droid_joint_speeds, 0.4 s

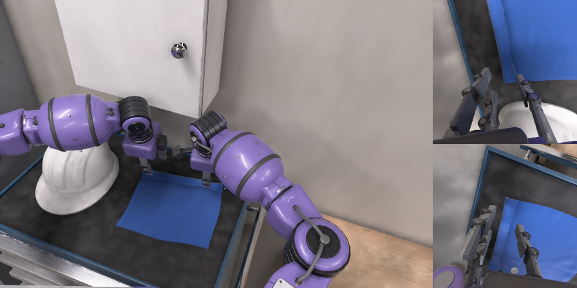R joints 119 52 -73 84 -97 83 -40, 720 -32 1043, 31 5 -95, -94 -16 -32, 46. L joints 117 65 -74 94 83 -85 -25, 697 145 1043, 31 5 -95, -94 -16 -31, 46. Torso joints 404. Camera 112 -208 1740, 72 19 -67, 33 -94 8

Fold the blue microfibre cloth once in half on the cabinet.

[-0.01, 0.02, 0.01, 0.04, 0.17, 0.16, 0.00, 0.64, -0.02, 0.00, 0.03, 0.03, 0.19, -0.13, 0.01, 0.64, 0.001]
